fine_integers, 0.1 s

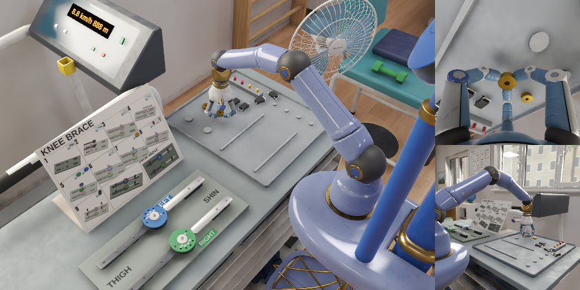R 645 -60 35, 1 0 -100, 97 26 1, 25, tips 0 -21 132, 18 9 133, -17 10 132. Base. Camera -133 888 1138, 44 -53 -72, -76 -65 1
64516,-5951,3509,19157,24878,107,2476,0,-2138,13226,1784,915,13262,-1724,955,13212,0,0,0

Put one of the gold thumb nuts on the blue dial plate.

62714,-3128,4373,18974,25025,106,1020,0,-1760,13019,1262,592,12994,-1155,715,12910,-6,2,-2
